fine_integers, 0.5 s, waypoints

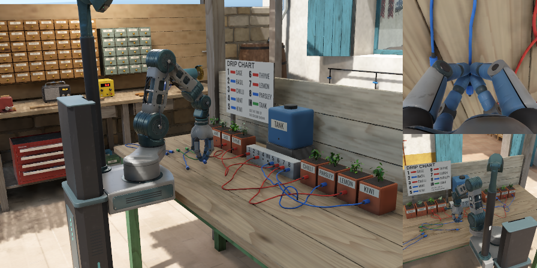R 430 196 894, 0 0 -100, 52 -85 0, 6, tips 0 -12 159, 13 0 159, 0 13 159, -13 0 159. Base. Camera -435 -1427 1466, 45 86 -24, 88 -48 -3
42973,19634,89435,-30211,-8486,10,610,0,-1195,15902,1257,0,15904,0,1315,15907,-1301,0,15910,0,0,0

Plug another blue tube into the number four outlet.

42184,18984,92533,-29859,-9876,-59,0,0,-509,15598,389,0,15475,0,442,15471,-434,0,15472,-1,-1,0
